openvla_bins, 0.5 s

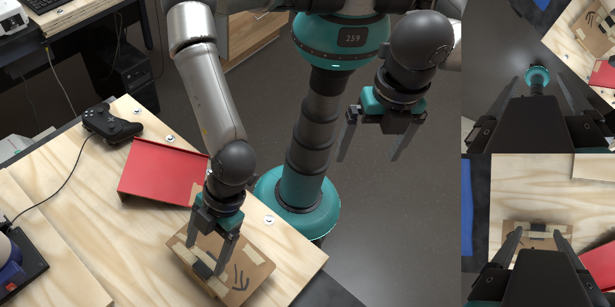R -48 189 708, -23 77 60, -71 -55 43, 66. L 230 1 642, 0 60 80, -100 1 -1, 80. Camera 782, 0 -60 -80

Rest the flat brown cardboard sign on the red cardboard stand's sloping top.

123 148 148 131 128 125 210 128 128 128 128 128 128 255
